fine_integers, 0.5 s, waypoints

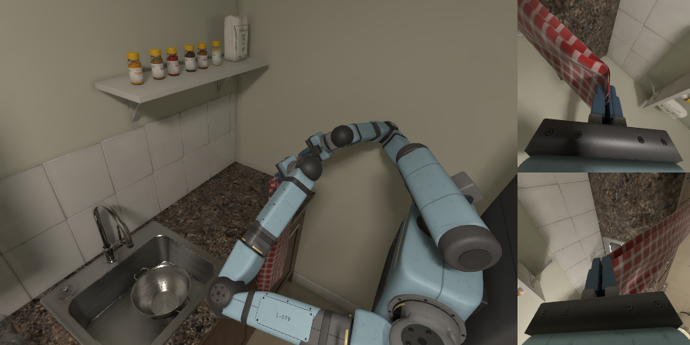R 527 -245 1408, 74 0 -67, -67 0 -74, 3. L 530 -67 1405, 67 -42 -61, 67 0 74, 3. Camera 200 655 1921, 42 -72 -54, -84 -53 6
52682,-24484,140770,-17247,17311,-7703,266,53016,-6744,140495,17396,14228,3527,340

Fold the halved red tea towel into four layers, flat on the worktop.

61187,-26262,138007,-17234,17307,-7709,44,61535,-8314,137750,17381,14215,3528,0
